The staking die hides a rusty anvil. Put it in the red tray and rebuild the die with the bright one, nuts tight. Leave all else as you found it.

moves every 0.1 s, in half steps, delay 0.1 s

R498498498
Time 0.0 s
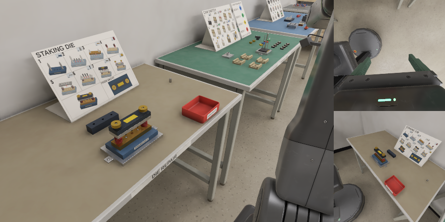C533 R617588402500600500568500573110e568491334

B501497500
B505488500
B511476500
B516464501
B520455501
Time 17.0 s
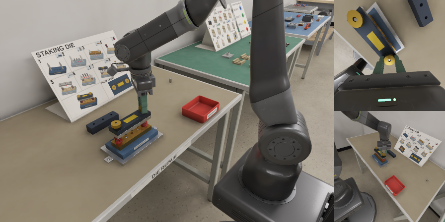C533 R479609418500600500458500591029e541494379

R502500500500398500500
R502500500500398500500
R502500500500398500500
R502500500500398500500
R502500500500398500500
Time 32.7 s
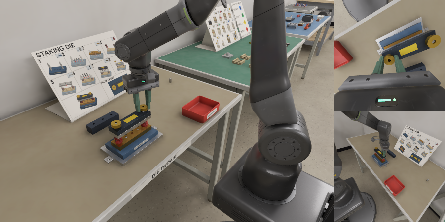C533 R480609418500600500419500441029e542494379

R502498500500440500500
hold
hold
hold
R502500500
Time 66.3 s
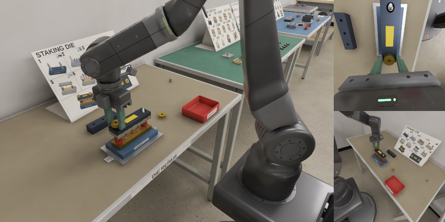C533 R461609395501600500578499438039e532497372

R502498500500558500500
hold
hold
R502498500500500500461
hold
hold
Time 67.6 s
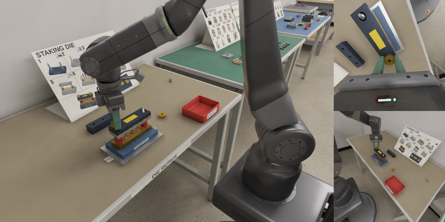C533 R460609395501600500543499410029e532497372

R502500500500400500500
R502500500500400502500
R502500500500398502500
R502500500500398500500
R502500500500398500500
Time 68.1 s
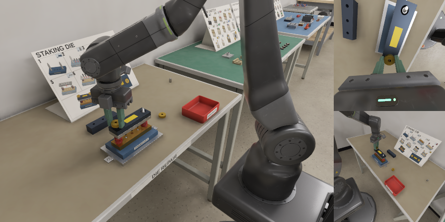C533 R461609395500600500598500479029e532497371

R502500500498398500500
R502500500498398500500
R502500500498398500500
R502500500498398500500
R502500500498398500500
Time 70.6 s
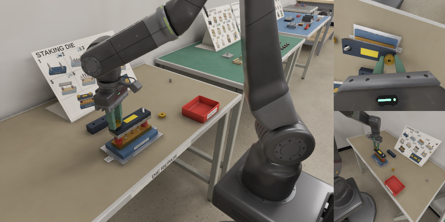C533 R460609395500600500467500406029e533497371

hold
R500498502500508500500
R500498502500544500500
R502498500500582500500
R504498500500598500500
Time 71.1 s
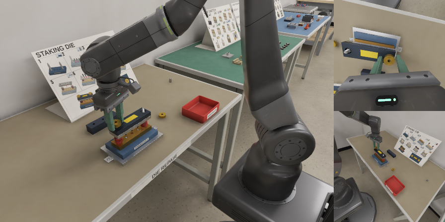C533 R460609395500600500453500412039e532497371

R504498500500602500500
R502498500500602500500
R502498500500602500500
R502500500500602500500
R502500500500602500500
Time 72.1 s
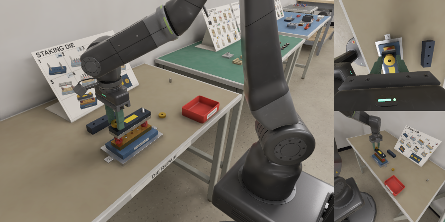C533 R461609395500600500435500576039e532497372

R502498500500602498500
R502498500500602500500
R502500500500602500500
R504498500500602500500
R502498500500602500500
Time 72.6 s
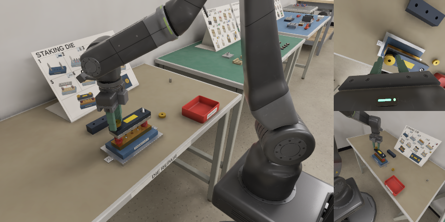C533 R461609395500600500527500596039e532497372

R502500500500602500500
R502500500500602500500
R502498500500602500500
R502498500500602500500
R502498500500602500500
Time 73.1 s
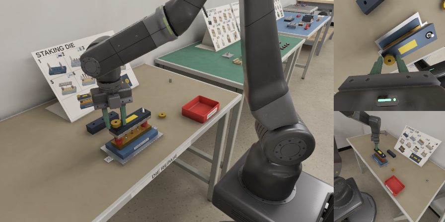C533 R460609395500600500595500531039e532497372

R504498500500602500500
R504498500500602500500
R502500500500602500500
R502500500502602500500
R502498500502594500500
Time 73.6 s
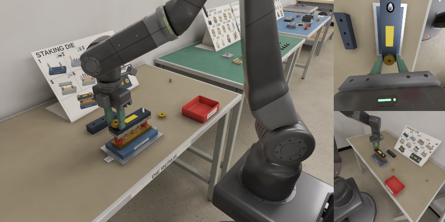C533 R461609395500600499578499438039e532497372

R502498500500558500500
hold
hold
R502498500500500500461
hold
hold
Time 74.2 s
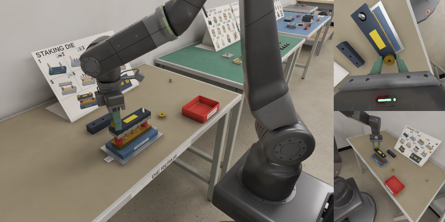C533 R460609395501600500543500410039e532497372

hold
hold
hold
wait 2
R502500500500454500500
R502500500500410502500
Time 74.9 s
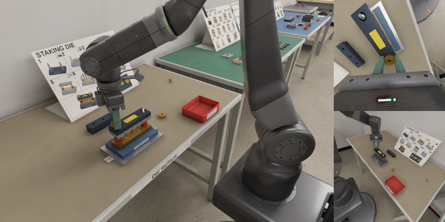C533 R460609395501600500547500412029e532497372

R502500500500396502500
R502500500500396500500
R502500500500396500500
R502500500498394500500
R502500500498394500500
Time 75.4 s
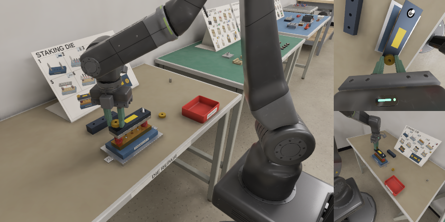C533 R461609395500600500600500492029e532497371

R502500500500396500500
R502500500498396500500
R502500500498394500500
R502500500500394500500
R502500500500396500500
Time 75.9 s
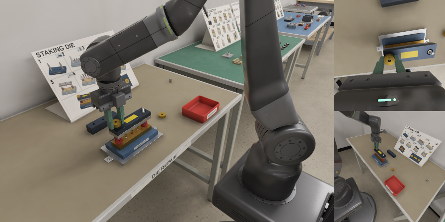C533 R461609395500600500560500580029e532497371

R502500500498396500500
R502500500498394500500
R502500500500394500500
R502500500498396500500
R502500498498396500500
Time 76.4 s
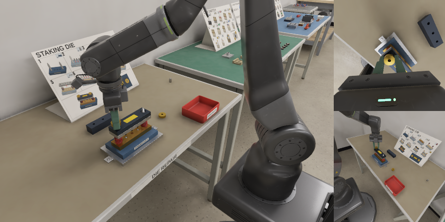C533 R461609395500600500464500593029e532497371

R502500498500394500500
R502500498498394500500
R502500498498396500500
R502500500500396500500
R502498498500394500500
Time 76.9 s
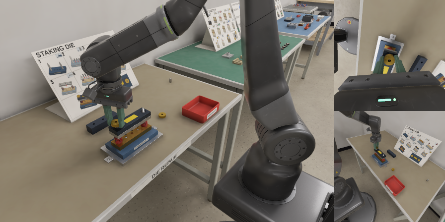C533 R461609395500600500402500520029e533497371

R502498498498394500500
R502496498498394500500
R502494498500396500500
R502492498500402500500
R502494500500440500500
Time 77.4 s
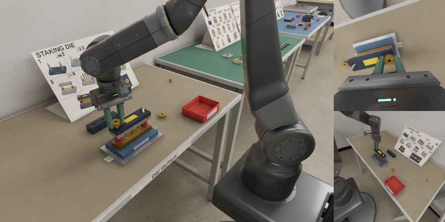C533 R460608395500600500431500428029e533497371

R504498500500480500500
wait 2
R502498500
hold
R502492500500502500500
R502480500500504500500
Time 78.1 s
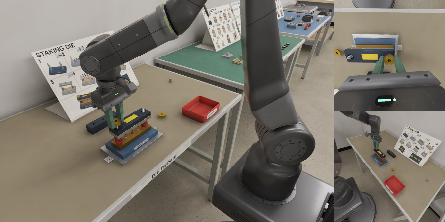C533 R461608395500600500445500417029e533496371

R486472497500512500500
R460470494500522500500
R435488490500528500500
R417516486500530500500
R409538486500530500500
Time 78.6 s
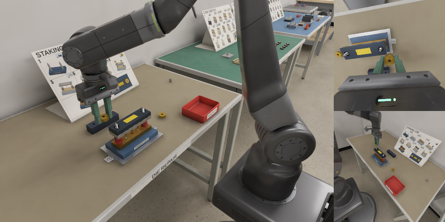C533 R450603393501600500430501428029e529498371

R411546488500530502500
R421554489500530502500
R437570490500530502500
R459582492500532502500
R482582496500532502500
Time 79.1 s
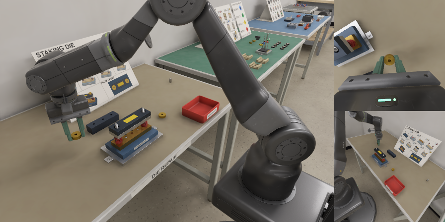C533 R428620390501600500413501451029e507513370

R496572500500530502500
R502556500500528502500
R504540500500520502500
R502522500
R502510500500502500521
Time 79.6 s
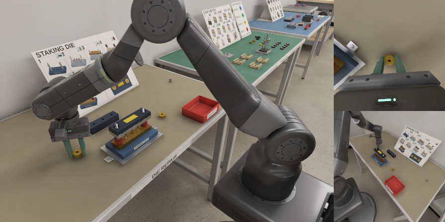C533 R426636389500600500403500474029e498521370

R502502500
hold
hold
hold
hold
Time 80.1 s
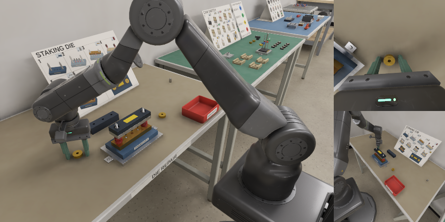C533 R426637389500600500403500474050e497522370

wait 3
R502482500
R502464500500502500510
R504436500500516500500
R504412500500530500500
R506396503500536500500
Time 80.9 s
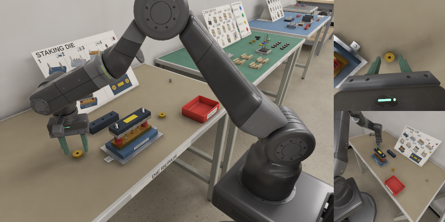C533 R426630389500600500402500479050e500519370

R516396505500536500500
R543412516500536500500
R574436527500536498500
R591462534500536498500
R599482537500536500500
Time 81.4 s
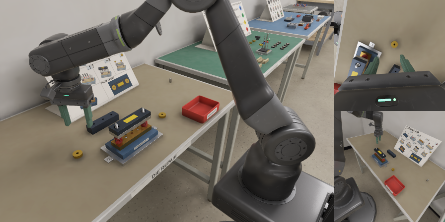C533 R435605393500600500401500514060e516506371

R603492539500536500500
R605496538500536498500
R599506535500536498500
R585518532502534500500
R556536521502530500500
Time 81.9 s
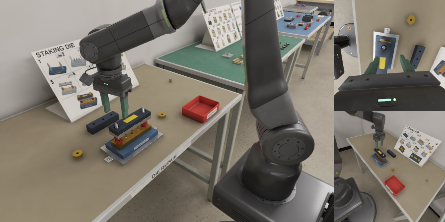C533 R462604403500600499412500547060e535496374

R527546511500526498500
R510540503
R502524500500504500500
hold
hold
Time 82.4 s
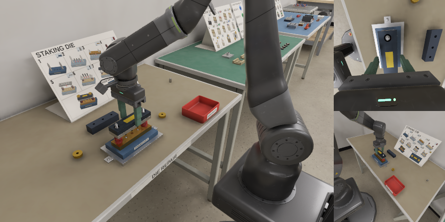C533 R470613406500600500422501563060e535496376

R502498500500500500460
R502500500500500500460
R502500500500500500460
hold
hold
R502498500500500500460
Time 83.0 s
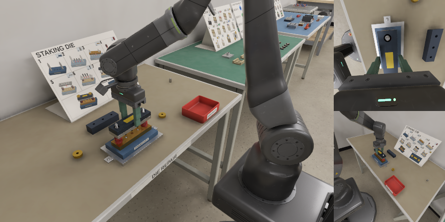C533 R470614406500600500422501563044e535496376

R502498500500500500490
R502498500500500500490
R502498500500500500490
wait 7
R502488500
R502476500
R502460500
R498446498
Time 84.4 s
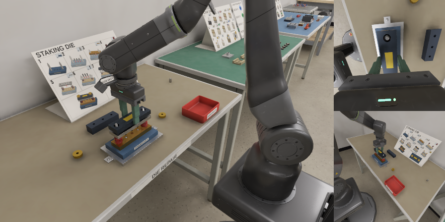C533 R470611406501600499422501563044e535496376

R478432498
R454438496
R430478494
R414522492
R410542494
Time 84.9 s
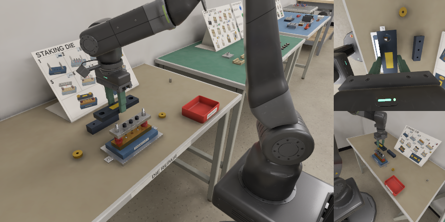C533 R458601405501600500422501563044e534496375

R410544494
R412544492
R412544492
R412542492
R412542494
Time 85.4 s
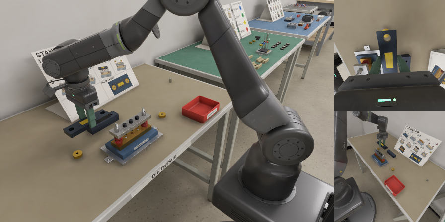C533 R432615403501600499422501563044e511510377

R414544494
R414544492
R424544493
R438544494
R462538499
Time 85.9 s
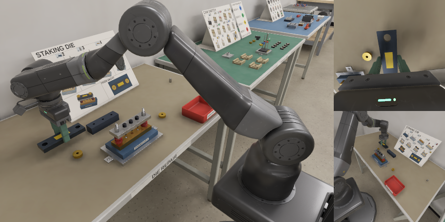C533 R409629401501600499422501563044e491530377

R482532498
R496520500
R502510500
hold
hold
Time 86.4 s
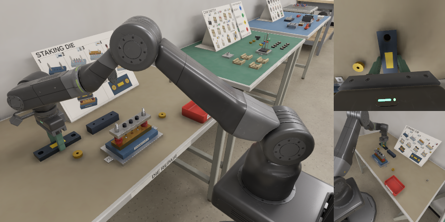C533 R405637401501600500422501563044e485538377

R502500500500500502516
hold
hold
hold
hold
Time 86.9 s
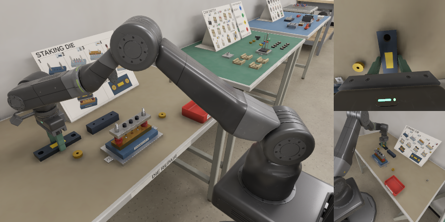C533 R405637401500600500422500563058e485538377

hold
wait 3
R502484500
R506468501
R524450502
R546438504
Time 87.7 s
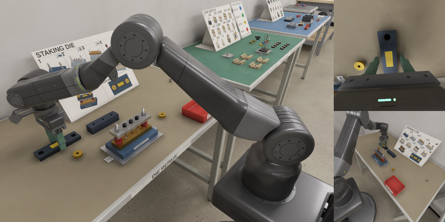C533 R405634401500600500422500563060e486536377

R566434506
R582442507
R590448508
R592450506
R590450506500500498500
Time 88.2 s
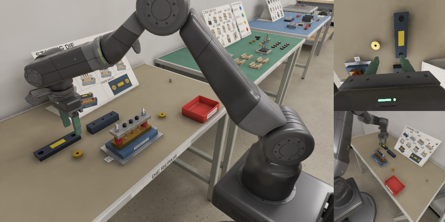C533 R423618403499600500422500563060e502517377

R590448506
R590448508
R592450508
R592450508
R592454506
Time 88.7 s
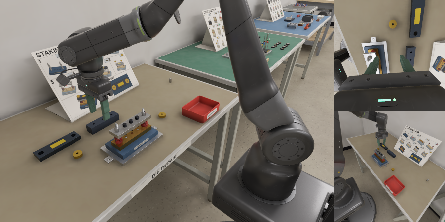C533 R448605405500600500422500563060e524501376

R590476506
R582506505
R554542505
R522570502
R506570501
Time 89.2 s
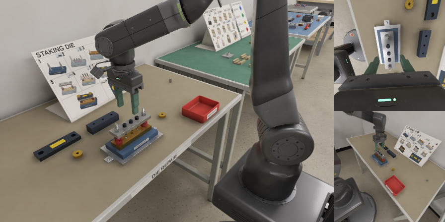C533 R470603406500600500422500563060e540494375

R502554500
R502534500
R502522500
hold
hold
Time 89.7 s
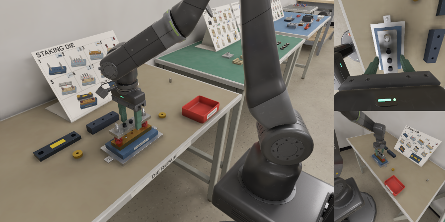C533 R470617406501600500422501563060e533497377

R502498500500500500460
R502498500500500500460
R502500500500500500460
hold
R502500498500500500460
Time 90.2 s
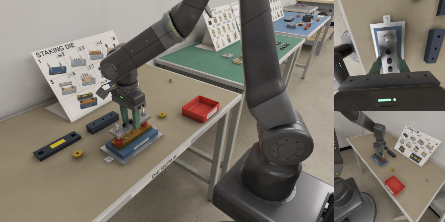C533 R470617406501600500422501563044e532497377

R502500498500500502490
R502500498500500500490
R502500498500500500490
hold
hold
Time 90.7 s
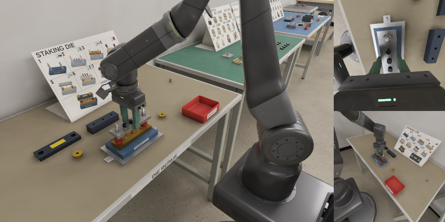C533 R470617406500600500422500563044e532497377

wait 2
R502488500
R502476500
R502454500
R502436500
R500412498
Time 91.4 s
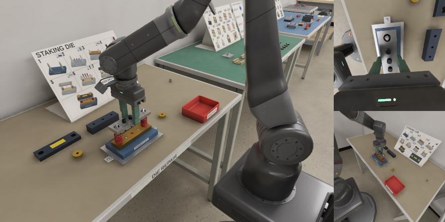C533 R470611406500600500422501563044e535496376

R495400491
R477418468
R457450444
R442488428
R439516422
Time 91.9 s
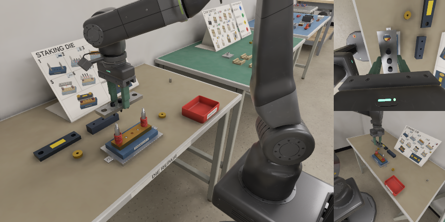C533 R463592397500600500422500563044e543493372

R439530420
R441530420
R441528420
R439530420
R441534422
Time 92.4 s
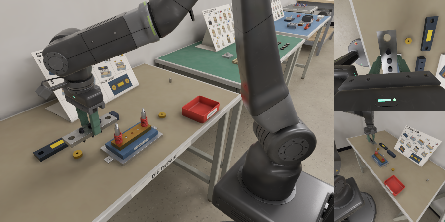C533 R446601375501600500422501563044e528499365

R444538427
R455556440
R468574455
R482578476
R495568491
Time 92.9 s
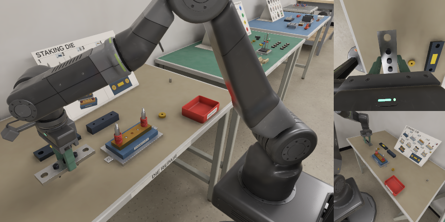C533 R432618359501600500422501563044e512509356

R502552500
R504536500
R504526500
R504522500
R502520502
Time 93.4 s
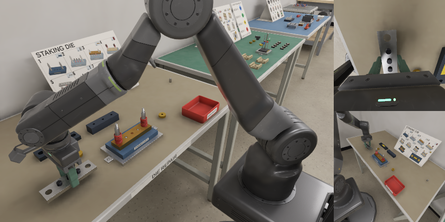C533 R432631358500600500422501563044e505515355

R502520502
R504518500
R504512500
R502504500
hold
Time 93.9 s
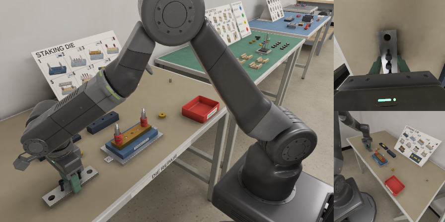C533 R432637358501600500422501563044e502518354

R502496500
hold
hold
hold
hold
